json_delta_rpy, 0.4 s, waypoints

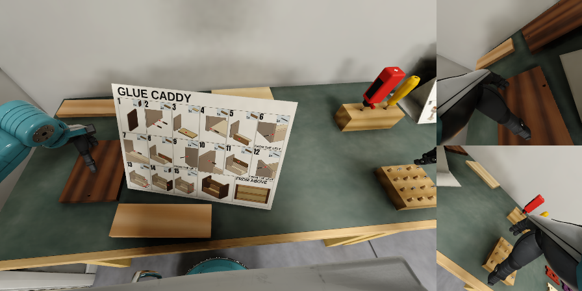R 271 -506 954, 0 0 -100, 100 0 0, 96, tips 15 -12 123, 21 106 124, 4 106 125. L 478 341 861, -18 -7 -98, -91 -36 19, 96, tips 16 12 123, 21 -105 124, 4 -107 125. Base. Head -5 55. Camera 144 -6 1342, 57 -5 -82, -9 -100 0

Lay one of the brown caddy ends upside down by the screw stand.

{"right": {"position": {"x": 0.6, "y": -0.1, "z": 0.3}, "rotation": {"roll": 0.1, "pitch": 0.0, "yaw": 0.0}}, "left": {"position": {"x": 30.0, "y": -12.0, "z": 2.4}, "rotation": {"roll": -0.3, "pitch": -0.2, "yaw": -15.2}, "thumb": {"thumb_x": 0.1, "thumb_y": -0.1, "thumb_z": 0.0}, "index": {"index_x": 0.0, "index_y": -0.2, "index_z": -0.1}, "middle": {"middle_x": -0.2, "middle_y": 1.7, "middle_z": 0.0}}, "base": {"forward": 0.0, "left": -0.2, "turn_left": 0.0}, "head": {"pan": 0.1, "tilt": 0.0}}
